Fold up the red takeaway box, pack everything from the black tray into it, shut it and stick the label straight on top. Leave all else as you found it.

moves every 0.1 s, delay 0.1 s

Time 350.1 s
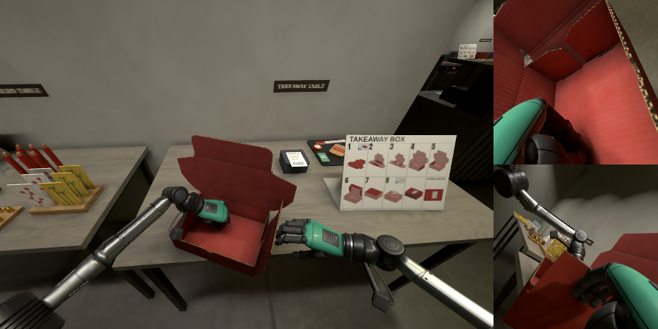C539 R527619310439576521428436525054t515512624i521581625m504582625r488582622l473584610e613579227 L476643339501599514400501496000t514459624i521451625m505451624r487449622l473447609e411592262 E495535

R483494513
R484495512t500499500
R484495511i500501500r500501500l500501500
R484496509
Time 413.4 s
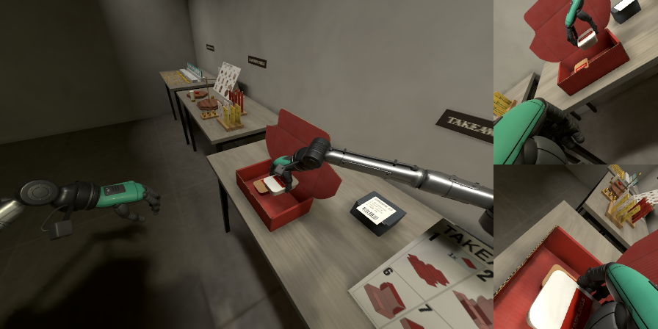C539 R532613365504600502453500588067t516507624i521589625m505589625r487590622l473584611e603551286 L430607327513599511423517439021t515471624i521435625m504435625r487435621l473433609e378570229 E495535

hold
R501506500
R502513501m500494500l500504498
R503521501
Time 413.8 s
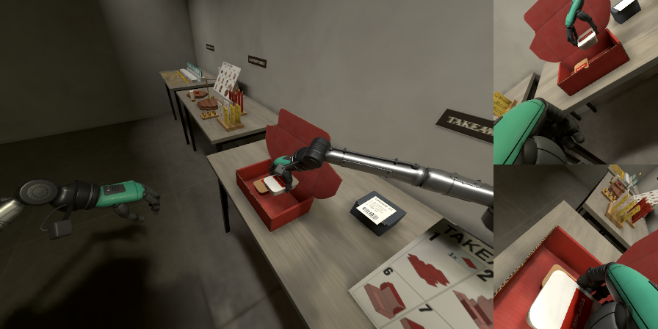C539 R532615365504600502453500588067t516507624i521589625m505589625r487590622l473584611e603552286 L430607327513599511423517439021t515471624i521435625m504435625r487435621l473433609e378570229 E495535

R504525501
R504528501e497507500
R505527501
R505527501501500500500
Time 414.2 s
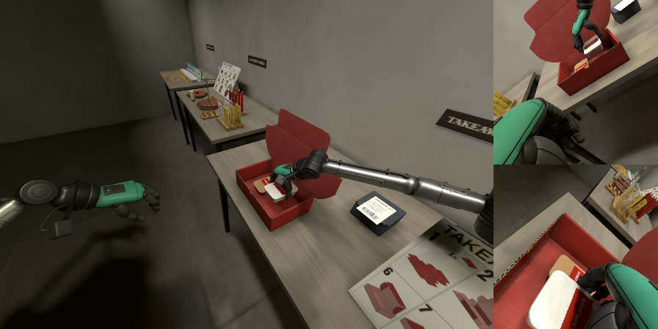C539 R534627366504600502453500588067t516507624i521589625m505589625r487590622l474584611e602555286 L430607327513599511423517439021t515471624i521435625m504435625r487435621l473433609e378570229 E495535

R504527500
R502520501
R501513501
R500509500
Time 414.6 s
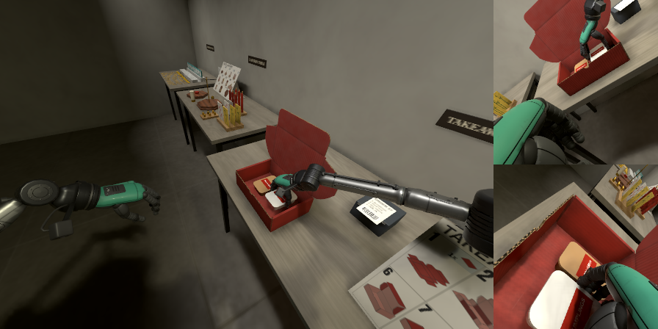C539 R535637366504600503453500588067t516507624i521589625m505589625r487590622l474584610e600559286 L430607327513599511423517438021t515471624i521435625m504435625r487435621l473433609e378570229 E495535

R500508499
R500506499
R501504500t500516499i500491500m500496500r500497500l499503499
R501502501t500505500i500497500m500499500r500499500l500502500
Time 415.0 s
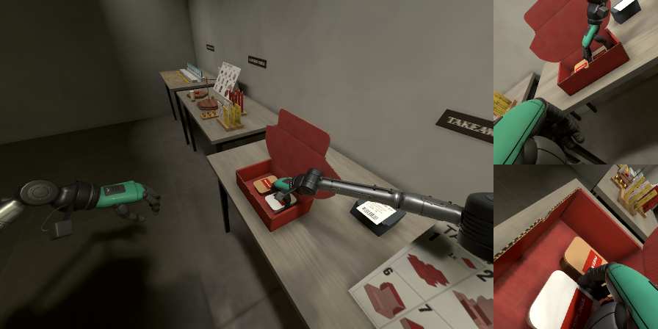C539 R535641366504600503453499588067t516507624i521589625m505589625r487590622l474584610e599561286 L430607327513599511423517439021t515471624i521435625m504435625r487435621l473433609e378570229 E495535

R500500500t500499500i500501500m500501500r500501500l500501500
Rt500499500i500501500m500501500
Rt500499500i500502500m500502500r500502500l500501500
Rt500498500i500502500m500503500r500503500l500502499
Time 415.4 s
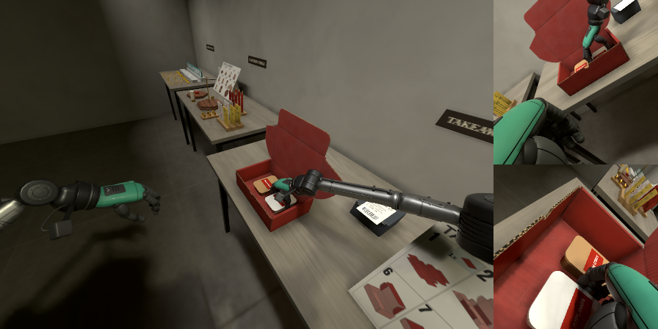C539 R535641366504600503453499588072t516505624i521591625m504591625r487592622l473586610e599561286 L430607327513599511423517439021t515471624i521435625m504435625r487435621l473433609e378570229 E495535

Rt500493500i500506500m500506500r500506500l500506498
Rt500491500i500507500r500506500l499509497
Rt499494500i500504500r500503500l499508497
Rm500503500l499508497
hold
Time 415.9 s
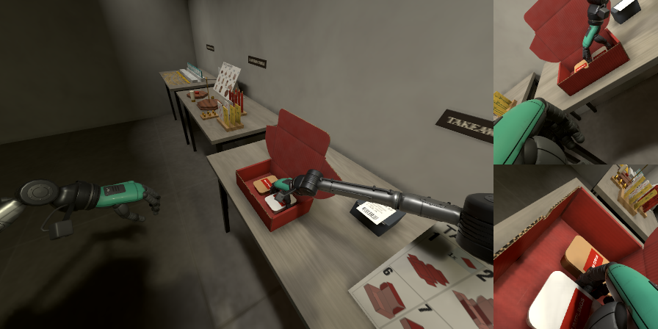C539 R535641366504600503453499588085t516497624i521598625m504595626r487598622l473592608e599561286 L430607327513599511423517439021t515471624i521435625m504435625r487435621l473433609e378570230 E495535

Rl499505498
Rm499502499l499503499
hold
hold
R500490500
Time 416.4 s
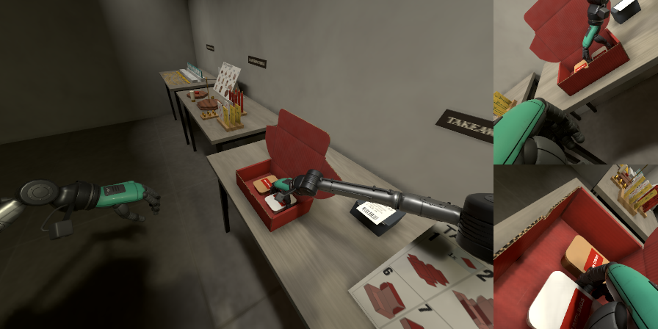C539 R535641366504600503453499588085t515497624i521597625m504597625r487597622l472597606e599561286 L430607327513599511423517439021t515471624i521435625m504435625r487435621l473433609e378570230 E495535

R499480500
R498471500m500500501e506486501
R497465498m500499501r500499500
R497458496499501500500t500505501i499498501m501497501
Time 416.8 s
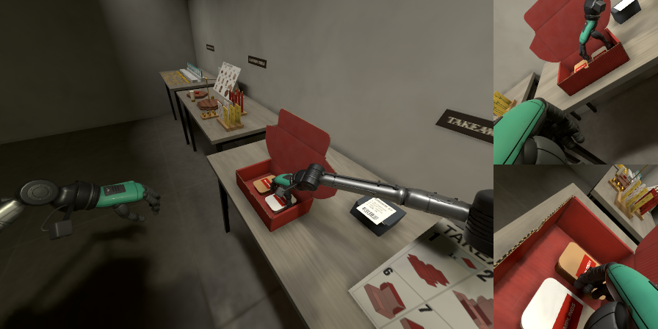C539 R534631366504600503453499588086t515497624i521597625m503598625r487597622l472598606e602556286 L430607327513599511423517439021t515471624i521435625m504435625r487435621l473433609e378570229 E495535

R496453494499502500500t500502500i500498500m501498500r500498500l500498501
R497451491500503500500t500503500m500500499r500498500
R498454490500504500500t500509501i500496501m500499500
R499471493t500500499i500500499m500498500e504487499
